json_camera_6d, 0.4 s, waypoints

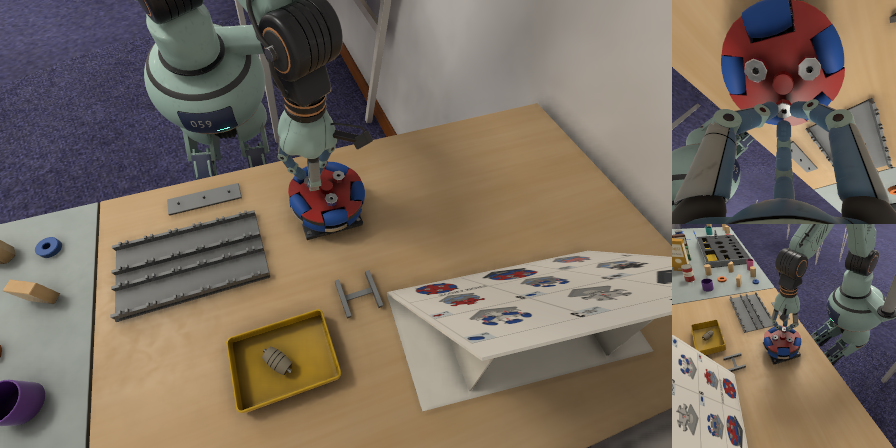R -48 -91 594, -3 50 86, -71 59 -37, 16, tips 0 -16 147, 14 8 146, -14 8 147. Base. Camera 572, 3 -50 -86
{"arm": {"position": [-0.048, -0.091, 0.594], "rotation": [0.699, 0.628, -0.342, -0.714, 0.595, -0.369], "gripper": 0.016, "thumb": [0.000, -0.016, 0.147], "index": [0.014, 0.008, 0.146], "middle": [-0.014, 0.008, 0.147]}, "base": [0.000, 0.000, 0.000]}

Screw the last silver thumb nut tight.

{"arm": {"position": [-0.048, -0.091, 0.594], "rotation": [0.984, -0.138, 0.109, 0.174, 0.855, -0.489], "gripper": 0.013, "thumb": [0.000, -0.015, 0.147], "index": [0.013, 0.008, 0.147], "middle": [-0.013, 0.007, 0.146]}, "base": [0.000, 0.000, 0.000]}
